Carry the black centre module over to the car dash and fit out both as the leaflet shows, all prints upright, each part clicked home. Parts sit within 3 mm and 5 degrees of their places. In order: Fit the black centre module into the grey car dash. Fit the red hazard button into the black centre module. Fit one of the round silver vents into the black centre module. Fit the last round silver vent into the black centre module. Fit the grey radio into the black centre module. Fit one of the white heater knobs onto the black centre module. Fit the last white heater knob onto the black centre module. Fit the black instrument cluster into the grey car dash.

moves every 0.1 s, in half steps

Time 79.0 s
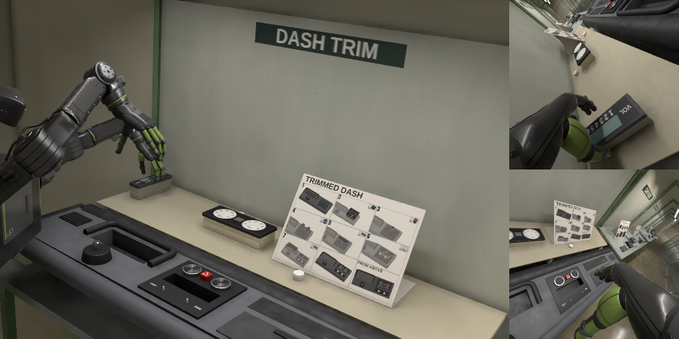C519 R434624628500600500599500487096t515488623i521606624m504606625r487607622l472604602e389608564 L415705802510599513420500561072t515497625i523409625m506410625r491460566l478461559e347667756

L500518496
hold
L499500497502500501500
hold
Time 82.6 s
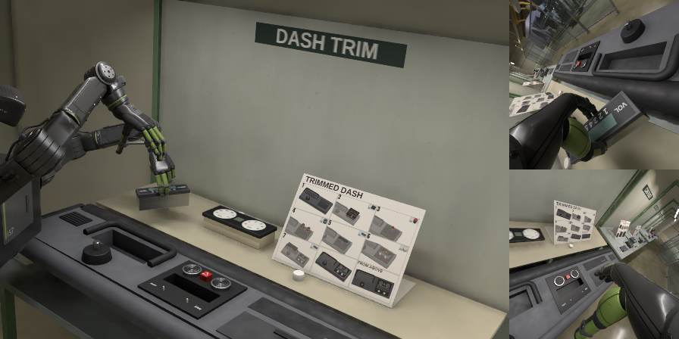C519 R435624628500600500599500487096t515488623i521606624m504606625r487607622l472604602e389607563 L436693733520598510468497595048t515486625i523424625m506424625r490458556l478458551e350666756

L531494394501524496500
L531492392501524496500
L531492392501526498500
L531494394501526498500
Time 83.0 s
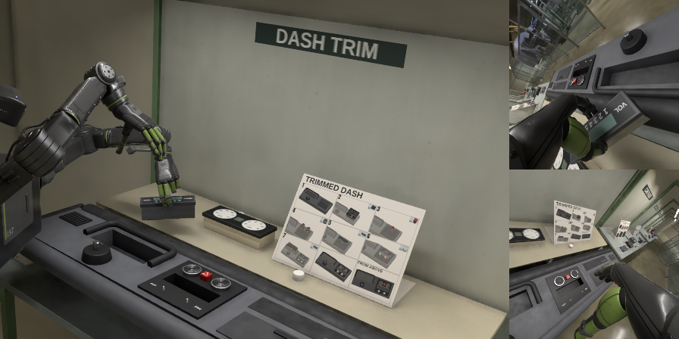C519 R435624628500600500599500487096t515488623i521606624m504606625r487607622l472604602e389607564 L444692710522597507486496599048t515486625i523424625m506424625r490458556l478458551e362659755

L530496396501526498500e568464478
L531496394501526496500e570460472
L528494395501526496500e573460465
L526494395501526498500e575462457
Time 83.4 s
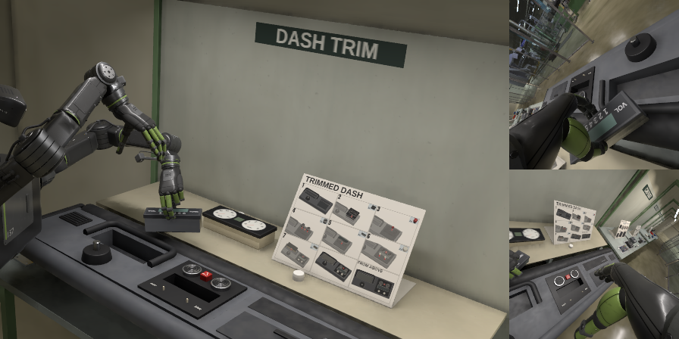C519 R435624628500600500599500487096t515488623i521606624m504606625r487607622l472604602e389607564 L451693687524597503506495600048t515486625i523424625m506424625r490458556l478458551e378650748

L529492393501524498500
L529494391501524496500
L529496391501526496500
L529496391501526498500
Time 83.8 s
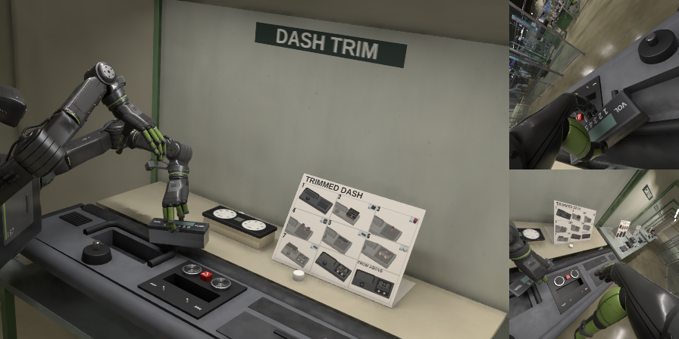C519 R435624628500600500599500487096t515488623i521606624m504606625r487607622l472604602e389607564 L457693666526597500522494597048t515486625i523424625m506424625r490458556l478458551e396645736

L527494393503526499500e573482418
L525492396503524497500e565484415
L527490399501524496500e560494411
L527494397501526498500e558502402
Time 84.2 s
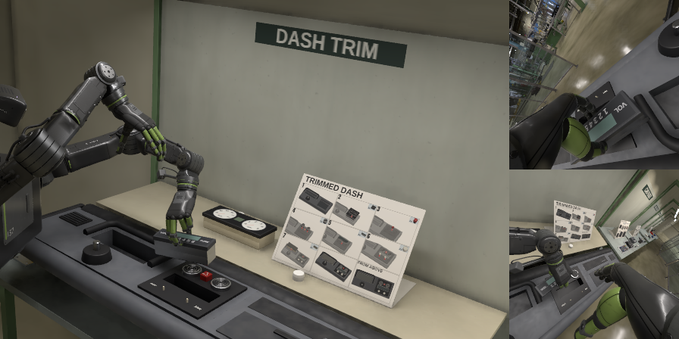C519 R435624628500600500599500487096t515488623i521606624m504606625r487607622l472604602e389607564 L464692643526596497541492591048t515486625i523424625m506424625r490458556l478458551e411642717

L527498397501526496500e551504395
L526498395501524496500e543508390
L526498401501522498500e537512383
L523502415501520498500e525516392
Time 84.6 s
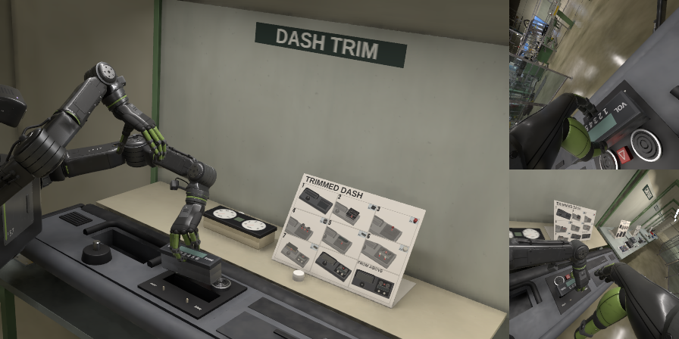C519 R435624628500600500599500487096t515488623i521606624m504606625r487607622l472604602e389607564 L471693618526596493559491581048t515486625i523424625m506424625r490458556l478458551e421644693

L512514451501512496500
L501520485
L498512506
L498500506
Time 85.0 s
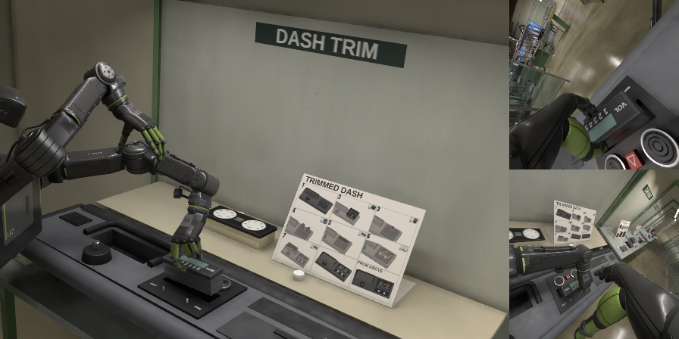C519 R434624628500600500599500487096t515488623i521606624m504606625r487607622l472604602e389607564 L472697614527596492561489578048t515486625i523424625m506424625r490458556l478458551e422647685

L497496501
hold
hold
hold
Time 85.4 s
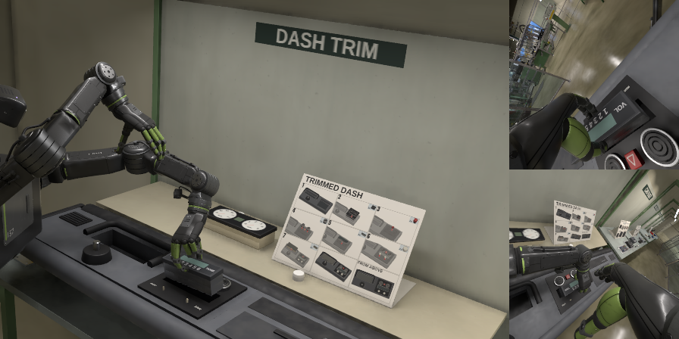C519 R435624628500600500599500487096t515488623i521606624m504606625r487607622l472604602e389607564 L473697614527596492561489578048t515486625i523424625m506424625r490458556l478458551e422647685

L496494500
L495494502
hold
hold
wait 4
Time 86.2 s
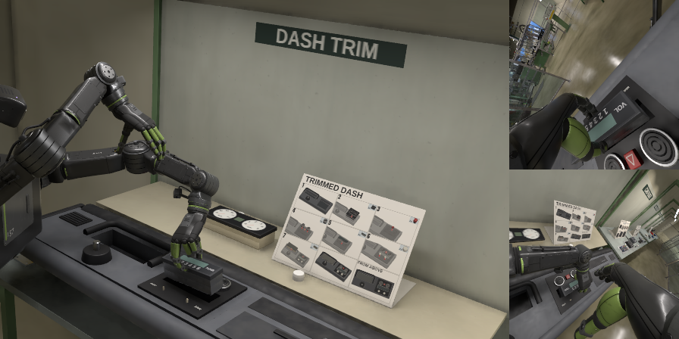C519 R435624628500600500599500487096t515488623i521606624m504606625r487607622l472604602e389607564 L472697615527596492561489578048t515486625i523424625m506424625r490458556l478458551e422647686

L494502500498500499500
L492508504496500499500
L494510504
L496506499
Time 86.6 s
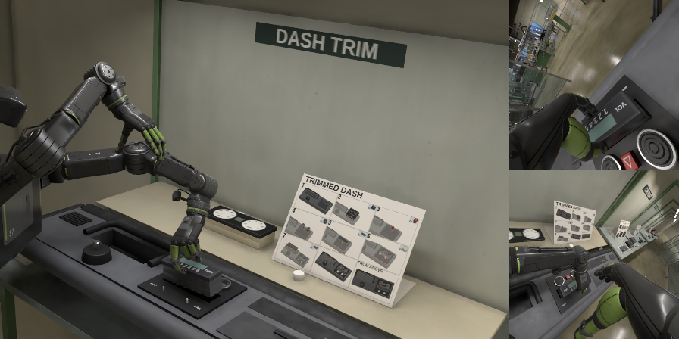C519 R435624628500600500599500487096t515488623i521606624m504606625r487607622l472604602e389607564 L472700615527596490561490579048t515486625i523424625m506424625r490458556l478458551e422648688

L496502494
L494500493
L495502496497502501500
L499504502492500504500
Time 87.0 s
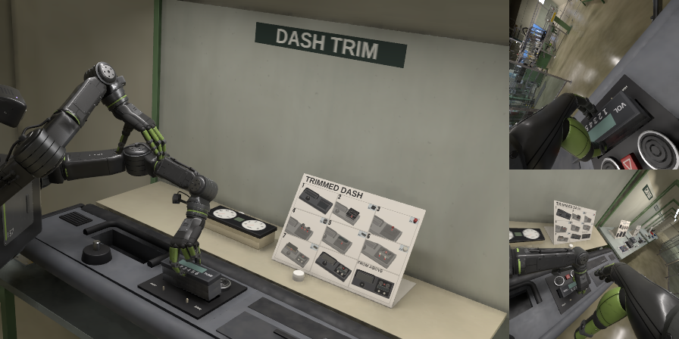C519 R434624628500600500599500487096t515488623i521606624m504606625r487607622l472604602e389607564 L472701615526596489562492578048t515486625i524424625m506424625r490458556l478458551e423649688

L500506504492500505500
L500504506493500506500
L495500507494500504500
L492498505497500503500
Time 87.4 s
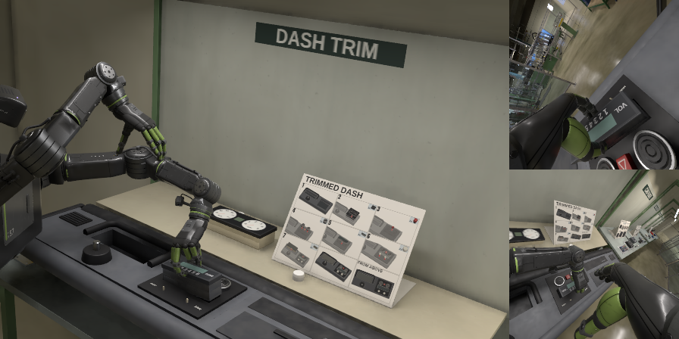C519 R435624628500600500599500487096t515488623i521606624m504606625r487607622l472604602e389607564 L472703616523596484562498579048t515487625i523424625m506424625r490458556l478458551e423652689

L495498502500500506500
L498500499502500507500
L501504496502500507500
L502506494504500508500
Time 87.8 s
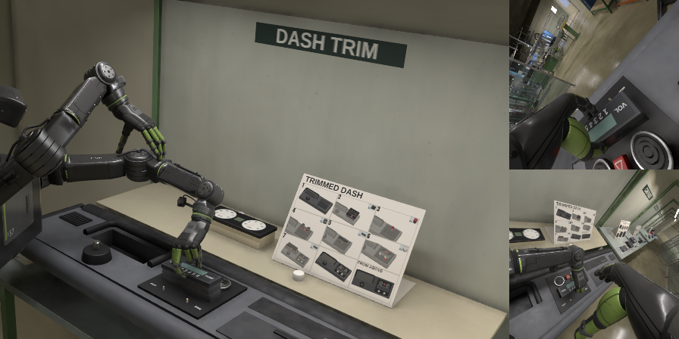C519 R435624628500600500599500487096t515488623i521606624m504606625r487607622l472604602e389607564 L472704617518597485561501579048t515487625i523424625m506424625r490458556l478458551e423654687

L503508492504500506500
L503510492503500503500
L500506496
hold
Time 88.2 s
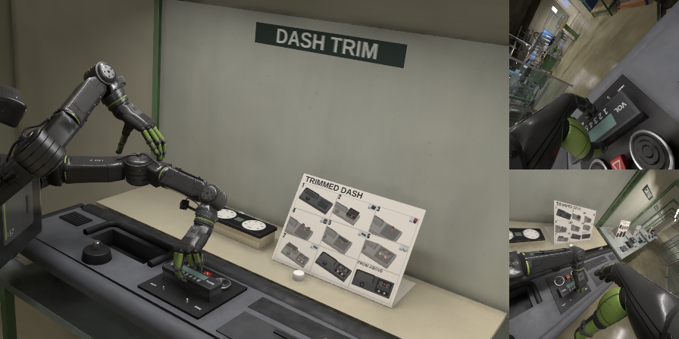C519 R434624628500600500599500487096t515488623i521606624m504606625r487607622l472604602e389607564 L473707616515598487562501579048t515487625i524424625m506424625r490458556l478458551e424656683

L497496497500500500500
hold
hold
L499510497e500502494
L501524498
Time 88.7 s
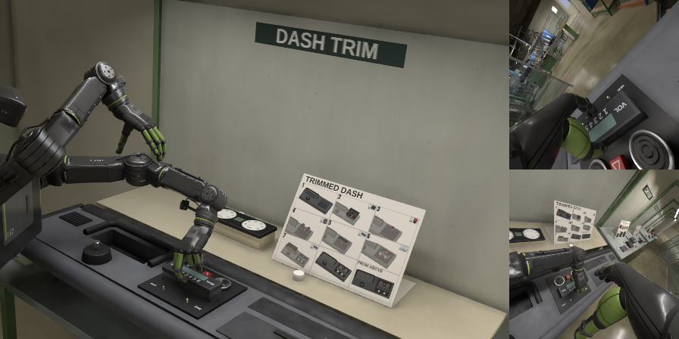C519 R434624628500600500599500487096t515488623i521606624m504606625r487607622l472604602e389607564 L473707616515598487562501579048t515487625i524424625m506424625r490458556l478458551e424656682

L498528499
L498524499
L498516499
L497510497
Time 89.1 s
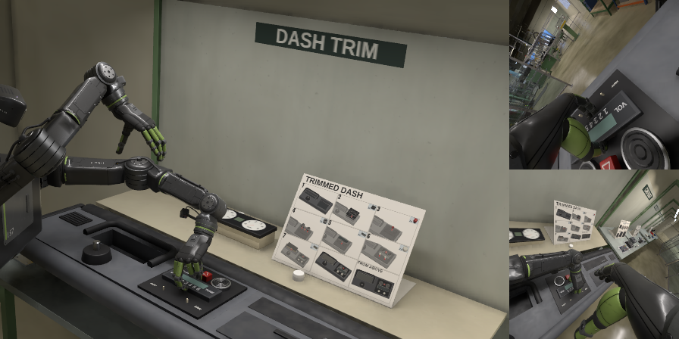C519 R435624628500600500599500487096t515488623i521606624m504606625r487607622l472604602e389607564 L473714616515598487562501579048t516487625i524424625m506424625r490458556l478458551e424659682

L497506497
L499508497
L499510497
hold
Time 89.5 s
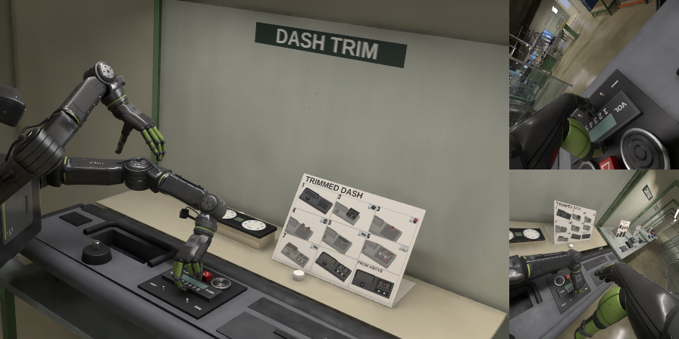C519 R434624628500600500599500487096t515488623i521606624m504606625r487607622l472604602e389607564 L473714616515598487562502579048t515487624i524424625m506424625r490458556l478458551e424659682

hold
L497508497t500480497i499510499m500510498
L497506497t500501500i500501500m500501500
L495504496t500502500i500497500m500498500
L495500496t500503500i500495500m500495500
L497486497t500505500i500490500m500491500r500501502l500501501
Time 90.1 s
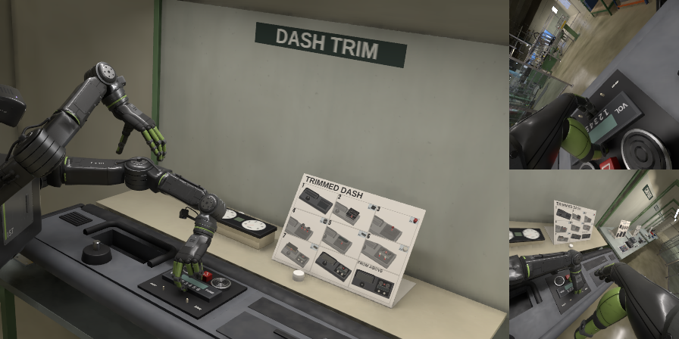C519 R435624628500600500599500487096t515488623i521606624m504606625r487607622l472604602e389607564 L473714616515598487562501579054t516491624i523423625m506422625r490458556l478458551e424659682

L496472499t500499500i500494500m500497500r500503503l500500503
L496470500502500501500t500497500i500499500r500501506l500501504
L497478501505500504500t500494500i500505500m500505500r500500508l501503507
L500488500506500507500t499494500i500505500
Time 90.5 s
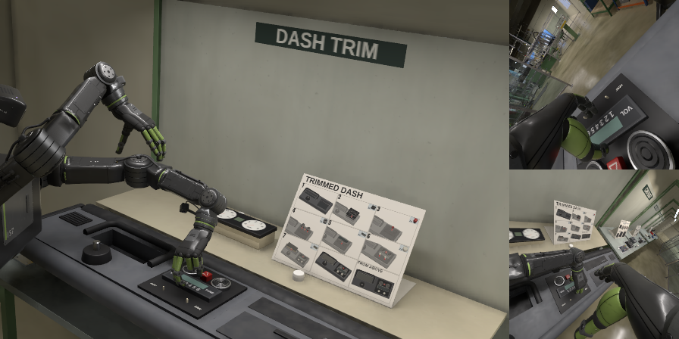C519 R434624628500600500599500487096t515488623i521606624m504606625r487607622l472604602e389607564 L473709616514598488562501579056t516490625i524419625m506419625r490460562l478460556e424657681

L503496499506500507500t499495500i500505500m500505500
L503500499506500507500t500496500i500505500m500504500r500500501
L500498500508500507500t500496500i500505500m500505500
L498498499508500507500t500496500i500505500m500505500
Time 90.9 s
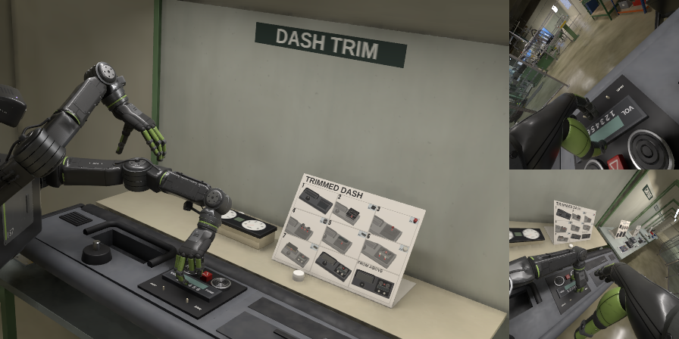C519 R435624628500600500599500487096t515488623i521606624m504606625r487607622l472604602e389607564 L473709616508599493561501579044t515484625i524425625m506425625r490460566l479461559e424657674

L497498497506500507500t500495500i500505500m500505500
L499498497506500507500t500495500i500505500m500505500
L500496500506500507500t500494500i500505500m500505500
L498496499504500506500t500495500i500505500m500504500
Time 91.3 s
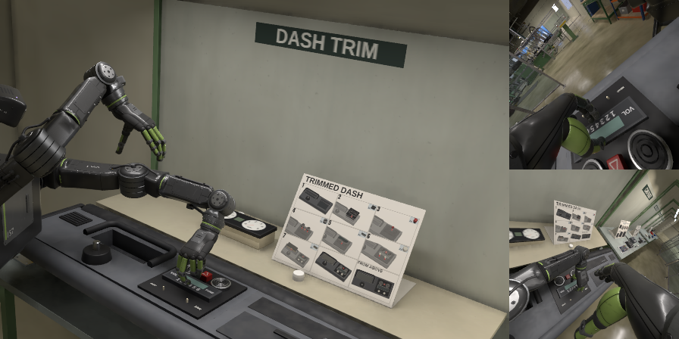C519 R434624628500600500599500487096t515488623i521606624m504606625r487607622l472604602e389607564 L474709616503600497561500579033t515479625i524431625m506431625r490460566l479461559e423659663

L494498500503500503500t500495500m500503500e483514430
L494504500t500499500i500501500m500501500e490512462
L494506500t500493498i500503499m500504498r500500499e501504503
L495506502t500499500i501500500m500501500r500500501e504502518
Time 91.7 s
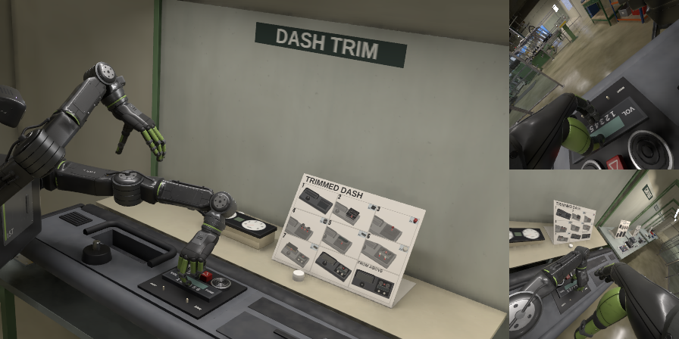C519 R434624628500600500599500487096t515488623i521606624m504606625r487607622l472604602e389607564 L474710615501600499562501579023t515473624i524435625m506435625r490460566l479461559e421661656

L494504504t500494499i500502500m500503500r500500499e504502512
L495504502t501491498i499504499m500504499r500500497l501499498e499504502
L496504500t500501500i500499500m500498500r500500501l500500501e498506493
L494506498r500500501l500500501e499506497
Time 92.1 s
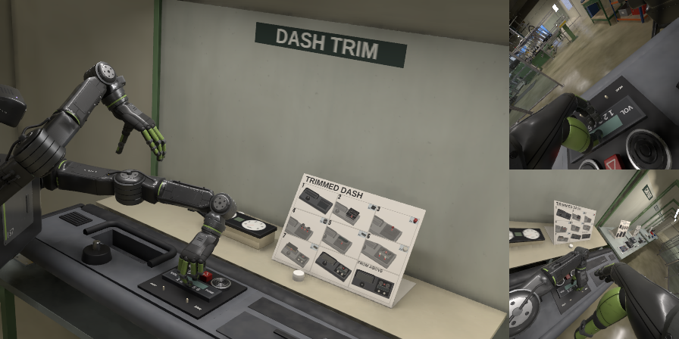C519 R434624628500600500599500487096t515488623i521606624m504606625r487607622l472604602e389607564 L474711616501600498562501579013t516466623i523438624m506438624r490460564l479461558e422661657

Li500496501r500500502e500504504
L495504502t499506502i500496502
Li500496502
Lt499506501i501495501
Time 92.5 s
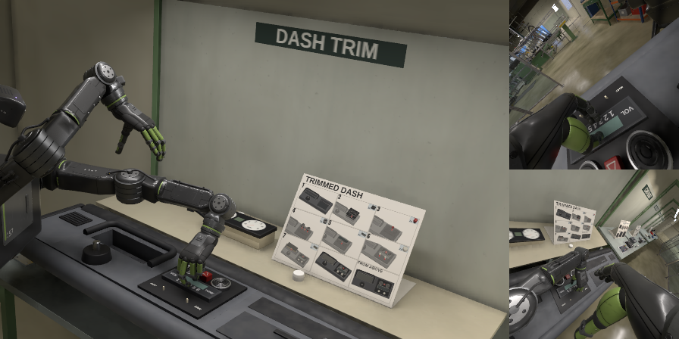C519 R434624628500600500599500487096t515488623i521606624m504606625r487607622l472604602e389607564 L473711615501600499562500579018t515469624i523437625m506434625r490460566l479461560e422661659

Lt499506501
Li501494501
hold
Lt499506501
Rr500499500
Ri501500500m501500500r500480501l501492504
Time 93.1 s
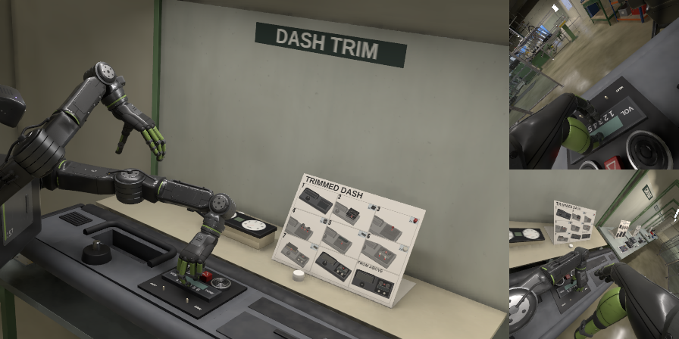C519 R434624628500600500599500487096t515488623i521606624m504606625r487606622l472604602e389607564 L473711615501600499562501579022t515471624i524435625m506434625r490460566l479461560e422661659

Ri502500500m502500500r501448487l503463506 Lt499506502
Ri502500500r502438457l507439486
Rr502460447l506448460
Rl504475456
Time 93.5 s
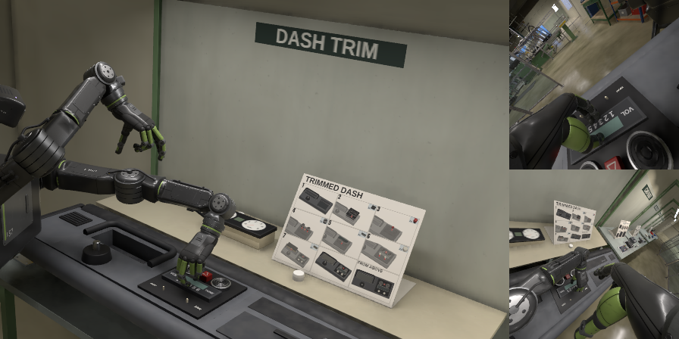C519 R434624628500600500599500487096t515488623i523606624m506606625r489541582l478542589e389607564 L473711615501600499562500579023t515472625i524432626m506434625r490460566l479461560e422661659

Rr501499488l501496474
Rr500500498 Lt499505500i501500500
R501502498t500501500i500499500m500499500r500500498 Li500501500
R507516488500506500500r500500498l500500498e499498487 L499500502
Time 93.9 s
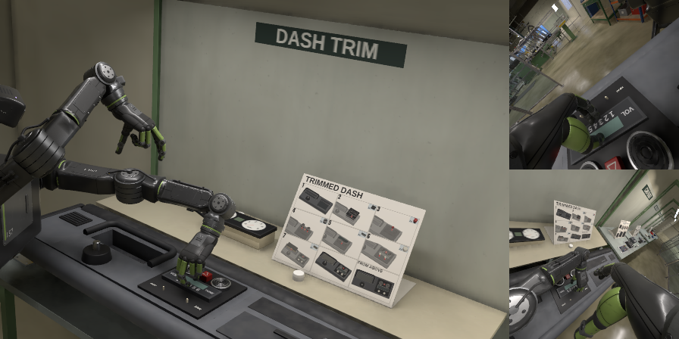C519 R434624628500600500599500487096t515488623i523605624m506606625r490540569l479538563e389608564 L473711615501600499562500579024t515472625i524432626m506434625r490460566l479461560e422661659

R518534475500514500500t500504501i501497501m500496500r500500497l500501497e494496476 L499490504
R529554457500522500500t500503501r500500498l500500498e493498467 L500466506500496500500t500501500i500502499
R535570447500528500500t500505501i500495501m500495500e503510463 L504444512500488500500t501497499i500502499
R538576444501530498500t500506501m500499500l500500499 L508446524500476500500t501496499
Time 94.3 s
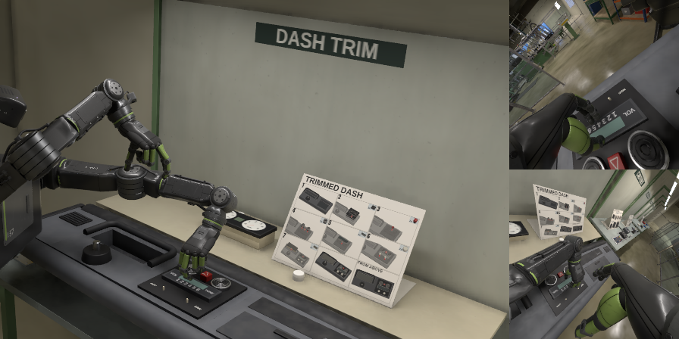C519 R441636619500600500596500472094t515492624i524601625m506602625r490540566l479539560e388608558 L474704617501600499558500581026t514475625i524434625m506434625r490460566l479461560e423657662

R542580445500530500500t500513502i499494501m500496500r500500498l500500498 L511460534500468500500
R542582445500530500500t500503501i500499500m500498500r500501500l500500499 L514478542500464500500t500498500
R540580442498530499500t500512501i500494501m500492500r500500498l501501498 L519490541500462500500
R539580440498532499500t500499499i500498499m501495500r500500501l501500501 L520496539498462499500
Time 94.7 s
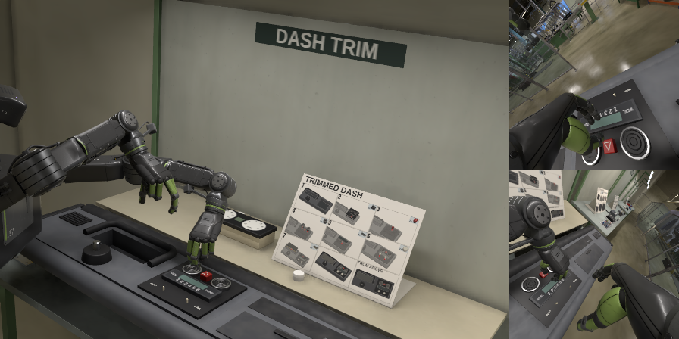C519 R450654607500600500587500451080t515501626i523596626m506597625r490540565l479539559e393615551 L478699625501600500535500594023t515472624i524434625m506434625r490460566l479461560e424653680

R540578438500532500500i500498499m501495500 L518498537498462499500
R541580441500530500500t500497498i500499499m500496500l500500501 L518498537500462500500
R545580442501530498500t500501499i500496500m500495500 L518498539500464500500
R545582442501530498500t500503500i500494500m500495500 L520498539500464500500
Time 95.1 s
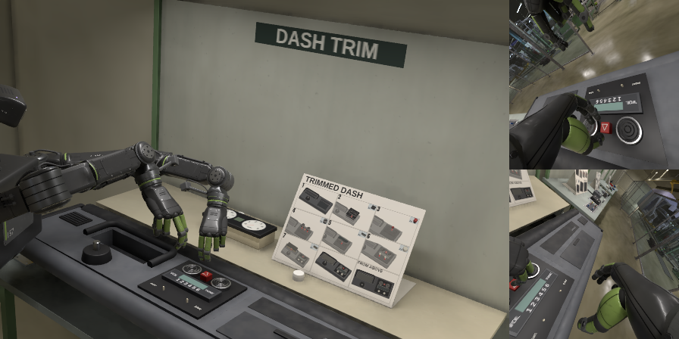C519 R460672594500600500573500432075t515502624i523592625m506591625r490540566l479539559e398624548 L483699633501600500507500600022t515472624i524434625m506434625r490460566l479461560e422652693

R543580441500530500500t500506500i500495500m500495500 L520498537500462500500e488488538
R541582441498532499500i500495500m500496500 L518498537501462498500
R539584440498532499500t500504500i500495500m500495500 L518498537501462498500t500501500i500499500
R539582442500530500500t500505500i500495500m500496500 L518498537500462500500
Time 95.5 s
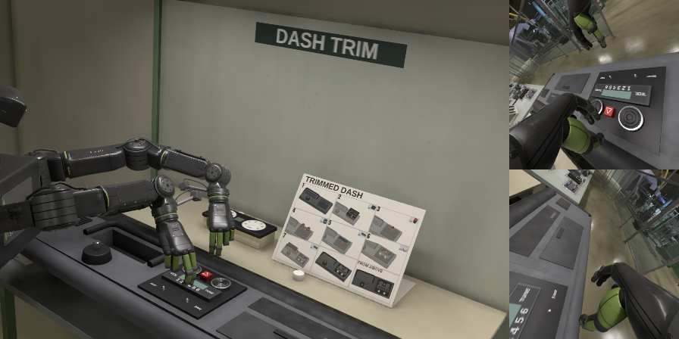C519 R470691581500600500555500416063t515508624i523585625m506585625r490540566l479539559e402635547 L488700642501600500478500598022t515472624i524434625m506434625r490460566l479461560e419649702

R538576444501528498500i500498500m500498500 L517496536500464500500t500502500i500498500m500498500
R531558456499522497500t501517499i500493500m500493499r500500498l500500498 L517498536500464500500
R520538469498516499500t500505500i500497500m500497500r500501500l501500500 L519498535500464500500t500503500i500497500m500497500
R510516485t501516498i500490499m500490498r500500498l500500499 L518496537501462498500e490482515
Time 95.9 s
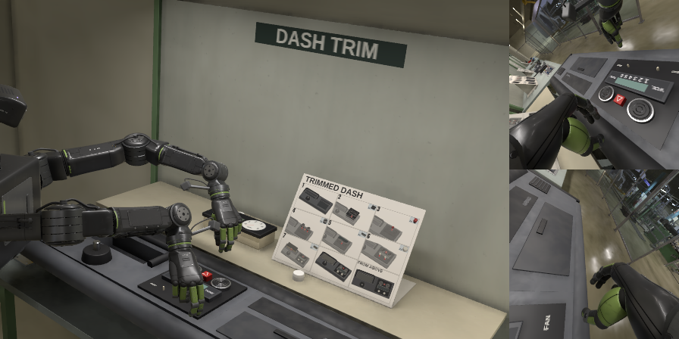C519 R477705572500600500540500408045t516519624i523579625m506579625r490540565l479539558e406644549 L493700650501600500452500588027t515474624i524432625m506432625r490460566l479461560e417647708

R500504494501502498500t499494500i500501500m500502500r500500501l500500501 L518496537501462498500t500504500i500497500m500496500
L518496537500462500500
Rm500505501 L520498537500462500500t500504500i500496500m500496500
L520498537501464498500
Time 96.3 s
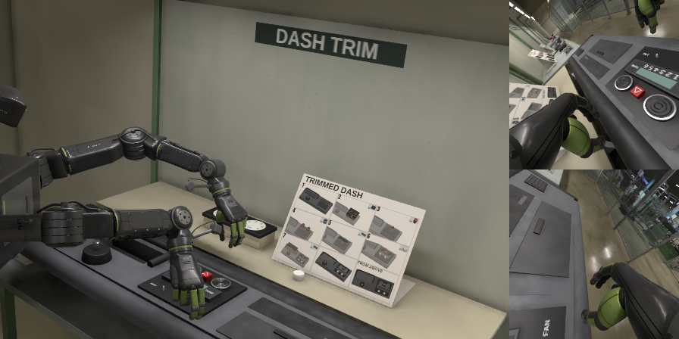C519 R478705571500600500539500408050t515515624i523580625m506580625r490540566l478539559e406644549 L498699658501600500429500570035t515478624i524429625m506428625r490460566l479461560e414644711

L518500539503464499500t500504500i500496500m500496500
L518498537502462501500
L518496537500462500500t500504500i500497500m500496500
L517494534501464498500m500498500
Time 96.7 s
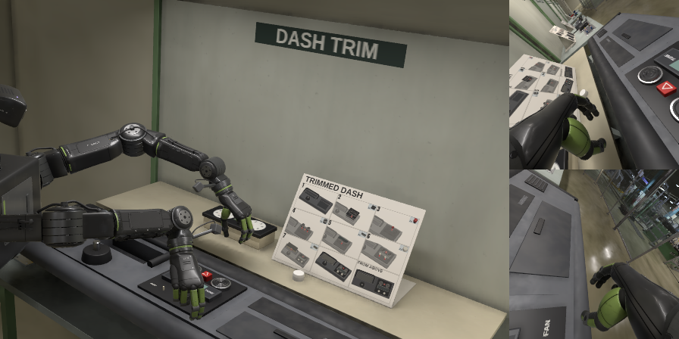C519 R478705571500600500539500408052t515514624i523580625m506580625r490540566l478539559e406644549 L502700667500600501412500548043t515482624i524424625m507424625r490460566l479461560e413641712

L517496536501464498500t500504500i500496500m500497500e503500497
L517498536500462500500e503508497
R498498499 L517500536500464500500t501503500m500497500e506512496
L512498526500472500500
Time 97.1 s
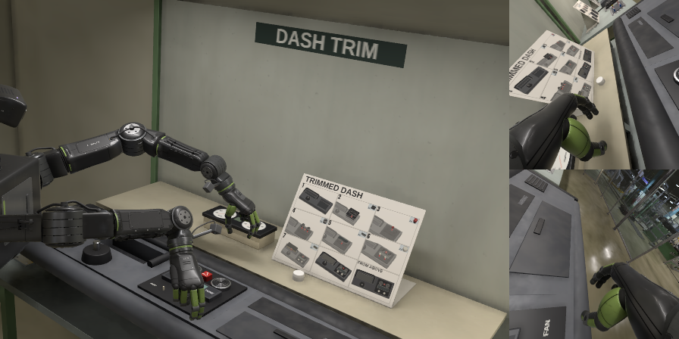C519 R478705571500600500539500408052t515514624i523580625m506580625r490540566l478539559e406644549 L507700675500600501402500522050t515486624i524421625m507421625r490460566l479461560e413641712

L508496518500480500500
L502496507503490499500
L497496501
hold
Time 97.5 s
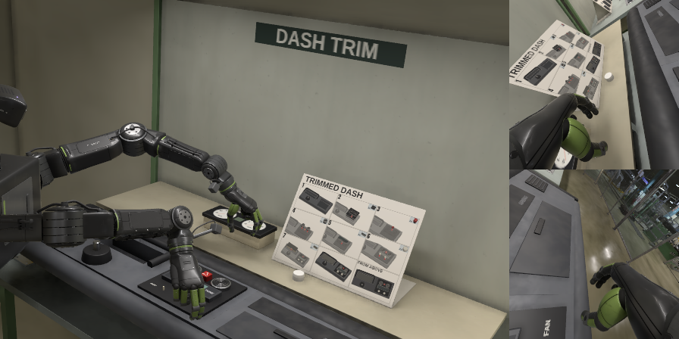C519 R478705571500600500539500408052t515514624i523580625m506580625r490540566l478539559e406644549 L508700678501600502401500513052t515487624i524421625m507419625r490460566l479461560e414640711

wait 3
R496496499
R494496498
hold
hold
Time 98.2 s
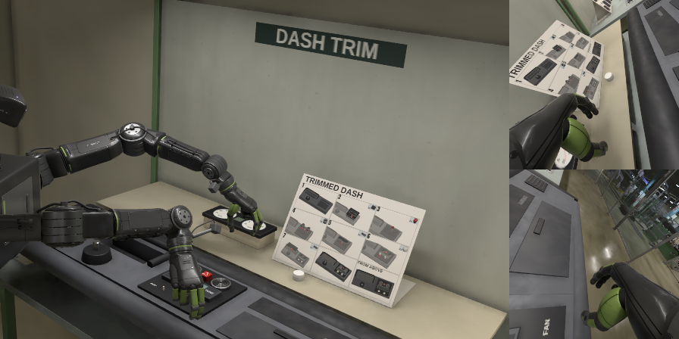C519 R478705571500600500539500408052t515514624i523580625m506580625r490540566l478539559e406644549 L508700678501600502401500513052t515487624i524421625m507419625r490460566l479461560e414640711

hold
B502499503
B507494510
B514488521
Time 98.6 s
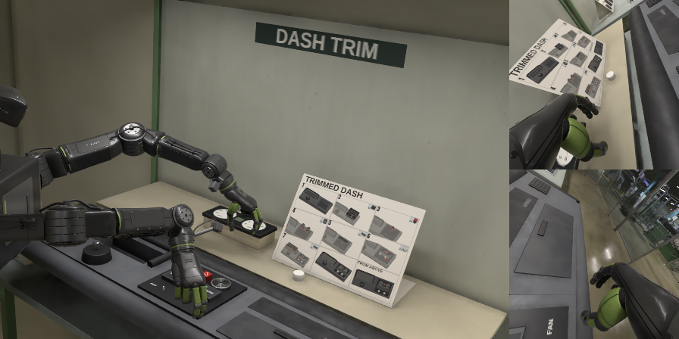C519 R480704573501600500541500409052t515514624i523580625m506580625r490540566l478539559e408644549 L508699681501600501401501511052t515487624i524421625m507419625r490460566l479461560e414640711

B521482533
R503502492 B529477544
B536472553
B541468561
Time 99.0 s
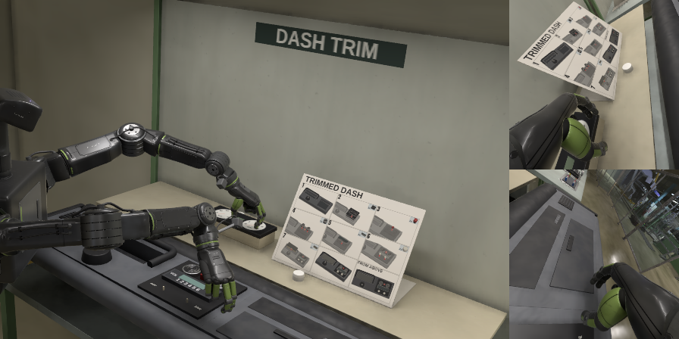C519 R499705582500600500553500415052t515514624i523580625m506580625r490540566l478539559e428645549 L511700693500600502400500497052t515487624i524421625m507419625r490460566l479461560e413641710

B545465568
B548462573
B551461576
B553460577
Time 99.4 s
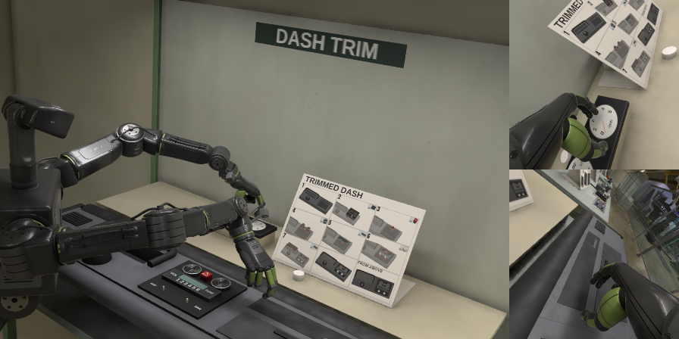C519 R520705600500600500569500427052t515514624i523580625m506580625r490540566l478539559e461644554 L511699711500600502403500477052t515487624i524421625m507419625r490460566l479461560e412641708

B553460578
B551462576
B548464572
B545465566
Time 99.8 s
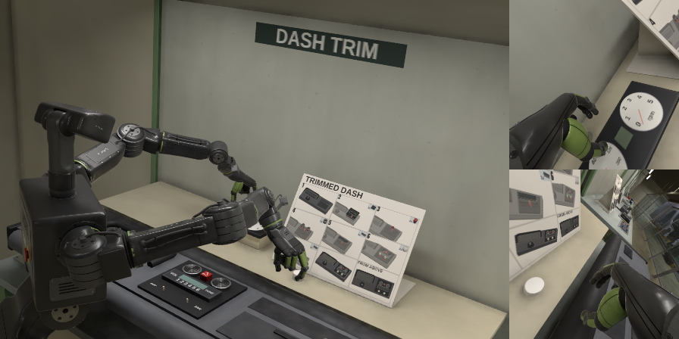C519 R544705629500600500585500447052t515514624i523580625m506580625r490540566l478539559e494644568 L507700734499600502412500453052t515487624i524421625m507419625r490460566l479461560e411641707

B540468560
B535473552
B528478542
B521483532
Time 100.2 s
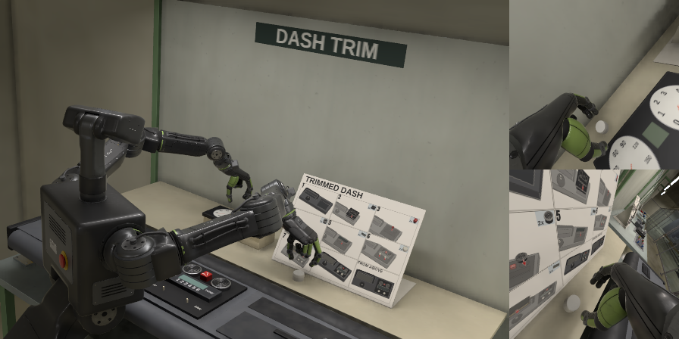C519 R554705649500600500592500460052t515514624i523580625m506580625r490540566l478539559e515644582 L502700747499600502419500441052t515487624i524421625m507419625r490460566l479461560e410640706

B513489522
B506495510
hold
hold
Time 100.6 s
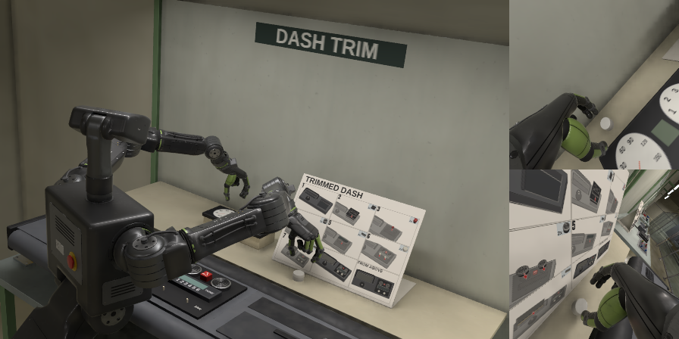C519 R555705652500600500593500463052t515514624i523580625m506580625r490540566l478539559e520644586 L500699749499600502421501438052t515487624i524421625m507419625r490460566l479461560e410640705

hold
hold
hold
hold
